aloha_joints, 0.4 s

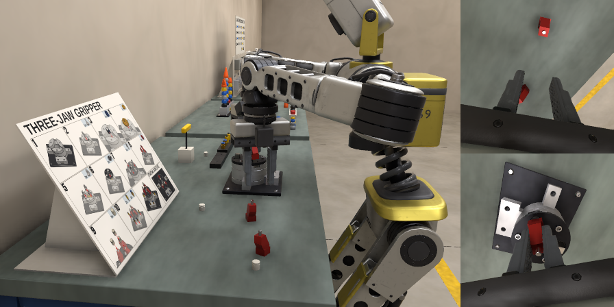R joints 97 15 -88 110 -82 91 -24, 331 11 970, -1 0 -100, 87 50 0, 15. L joints 116 82 -104 134 -80 96 -20, 296 300 980, 0 0 -100, -95 -30 0, 36. Torso joints 382. Base. Camera 242 1135 1257, 13 -96 -26, -99 -13 0
[2.021, 1.439, -1.821, 2.347, -1.389, 1.668, -0.355, 0.33, 1.689, 0.253, -1.538, 1.918, -1.436, 1.588, -0.424, 0.14, 0.382, 0.000, 0.000, 0.000]

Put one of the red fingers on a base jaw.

[2.021, 1.439, -1.821, 2.347, -1.389, 1.668, -0.355, 0.33, 1.683, 0.255, -1.544, 1.926, -1.445, 1.581, -0.419, 0.00, 0.382, 0.000, 0.000, 0.000]
